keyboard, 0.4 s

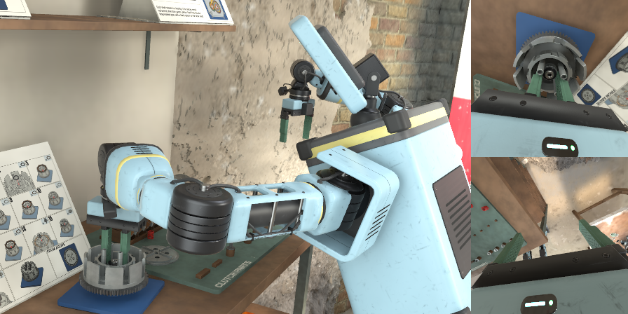R 222 379 1901, 0 100 0, 67 0 74, 110. L -203 519 1173, 0 100 0, -98 0 22, 26. Base. Camera 602, 2 24 97, 100 -9 0

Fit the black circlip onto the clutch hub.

L> a1 f7 x26
